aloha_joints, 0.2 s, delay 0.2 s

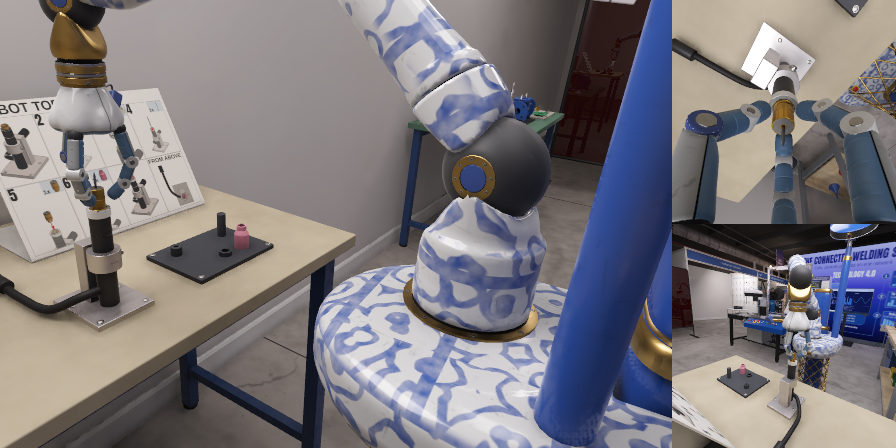R joints 14 42 40 80 -28 67 -149, 585 100 198, 0 0 -100, -100 4 0, 28, tips 0 -22 146, 19 11 147, -19 11 147. Torso joints 531. Camera -16 543 450, 40 -83 -38, -88 -46 7
[0.241, 0.729, 0.690, 1.403, -0.481, 1.176, -2.599, 0.20, 0.000, -0.022, 0.146, 0.019, 0.011, 0.147, -0.019, 0.011, 0.147, 0.531]

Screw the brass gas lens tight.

[0.244, 0.732, 0.696, 1.399, -0.485, 1.180, -2.628, 0.15, 0.000, -0.018, 0.146, 0.014, 0.008, 0.147, -0.014, 0.008, 0.147, 0.531]
